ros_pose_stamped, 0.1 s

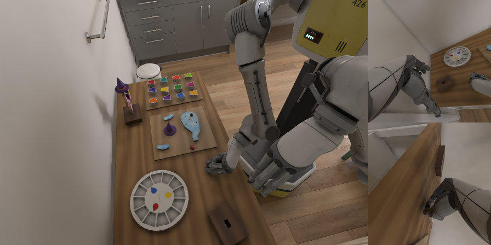R 669 57 16, 63 -50 -59, 62 78 0, 1, tips 16 38 135, 17 64 136, 7 48 74, -11 45 65. L 631 240 277, 0 0 -100, -100 0 0, 104, tips 9 10 133, 25 -112 135, 6 -113 135, -11 -113 131. Camera 886 307 689, -29 -57 -77, -85 52 -7
right_pose: {position: {x: 0.6692, y: 0.0566, z: 0.0162}, orientation: {x: 0.295, y: 0.842, z: -0.150, w: 0.426}}
right_gripper: {position: 0.0009}
right_thumb: {thumb_x: 0.0165, thumb_y: 0.0385, thumb_z: 0.1349}
right_index: {index_x: 0.0172, index_y: 0.0636, index_z: 0.1359}
right_middle: {middle_x: 0.0066, middle_y: 0.0475, middle_z: 0.0743}
right_ring: {ring_x: -0.0108, ring_y: 0.0445, ring_z: 0.0654}
left_pose: {position: {x: 0.6309, y: 0.2396, z: 0.2775}, orientation: {x: 0.707, y: -0.707, z: 0.000, w: 0.001}}
left_gripper: {position: 0.1037}
left_thumb: {thumb_x: 0.0088, thumb_y: 0.0099, thumb_z: 0.1331}
left_index: {index_x: 0.0249, index_y: -0.1125, index_z: 0.1348}
left_middle: {middle_x: 0.0065, middle_y: -0.1125, middle_z: 0.1353}
left_ring: {ring_x: -0.0114, ring_y: -0.1133, ring_z: 0.1313}

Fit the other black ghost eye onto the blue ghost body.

right_pose: {position: {x: 0.6706, y: 0.0563, z: 0.0170}, orientation: {x: 0.307, y: 0.873, z: -0.125, w: 0.357}}
right_gripper: {position: 0.0000}
right_thumb: {thumb_x: 0.0173, thumb_y: 0.0446, thumb_z: 0.1333}
right_index: {index_x: 0.0177, index_y: 0.0585, index_z: 0.1343}
right_middle: {middle_x: 0.0065, middle_y: 0.0473, middle_z: 0.0747}
right_ring: {ring_x: -0.0108, ring_y: 0.0446, ring_z: 0.0653}
left_pose: {position: {x: 0.6312, y: 0.2394, z: 0.2773}, orientation: {x: 0.707, y: -0.707, z: -0.001, w: 0.000}}
